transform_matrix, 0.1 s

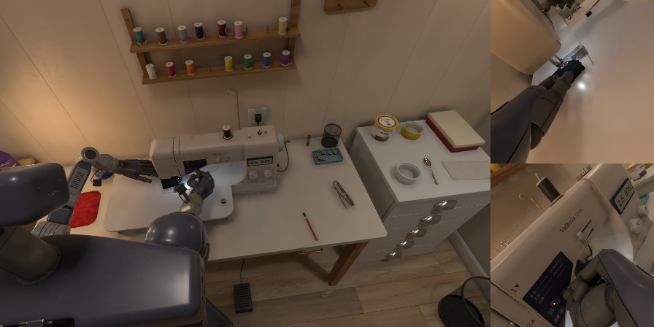R 496 -203 929, 90 36 -24, 37 -93 0, 0, tips 21 44 80, 17 47 124, 6 43 74, -10 40 66, -22 38 60. L 571 51 811, 5 -15 -99, -5 99 -15, 28, tips 56 -104 74, 27 -144 97, 5 -151 105, -18 -145 98, -40 -123 85. Base. Camera -173 -343 1749, 64 -5 -77, -12 -99 -4
right matrix: 0.225 0.370 0.902 0.496 0.091 -0.929 0.358 -0.203 0.970 0.001 -0.243 0.929; gripper: 0.000; thumb: 0.021 0.044 0.080; index: 0.017 0.047 0.124; middle: 0.006 0.043 0.074; ring: -0.010 0.040 0.066; little: -0.022 0.038 0.060
left matrix: -0.997 -0.051 0.055 0.571 -0.059 0.988 -0.146 0.051 -0.046 -0.148 -0.988 0.811; gripper: 0.028; thumb: 0.056 -0.104 0.074; index: 0.027 -0.144 0.097; middle: 0.005 -0.151 0.105; ring: -0.018 -0.145 0.098; little: -0.040 -0.123 0.085
base: 0.000 0.000 0.000

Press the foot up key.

right matrix: 0.225 0.369 0.902 0.499 0.091 -0.929 0.358 -0.203 0.970 0.001 -0.243 0.929; thumb: 0.022 0.044 0.080; index: 0.017 0.048 0.124; ring: -0.010 0.040 0.067; little: -0.022 0.039 0.059
left gripper: 0.029; middle: 0.005 -0.154 0.101; little: -0.040 -0.122 0.085
